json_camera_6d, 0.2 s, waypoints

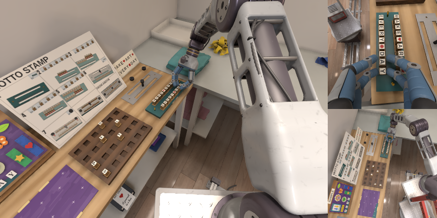R 81 -121 786, -33 87 37, -82 -46 34, 19, tips 18 -17 146, 18 17 146, -18 16 146, -18 -17 146. Base. Head 2 52. Camera 578, 0 -61 -79
{"arm": {"position": [0.081, -0.121, 0.786], "rotation": [-0.462, 0.189, -0.866, -0.823, -0.456, 0.340], "gripper": 0.019, "thumb": [0.018, -0.017, 0.146], "index": [0.018, 0.017, 0.146], "middle": [-0.018, 0.016, 0.146], "ring": [-0.018, -0.017, 0.146]}, "base": [0.000, 0.000, 0.000], "head": [0.040, 0.910]}

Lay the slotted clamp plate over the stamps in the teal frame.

{"arm": {"position": [0.080, -0.124, 0.784], "rotation": [-0.462, 0.190, -0.866, -0.823, -0.456, 0.339], "gripper": 0.019, "thumb": [0.018, -0.017, 0.146], "index": [0.018, 0.018, 0.146], "middle": [-0.018, 0.018, 0.147], "ring": [-0.018, -0.018, 0.146]}, "base": [0.000, 0.000, 0.000], "head": [0.042, 0.910]}
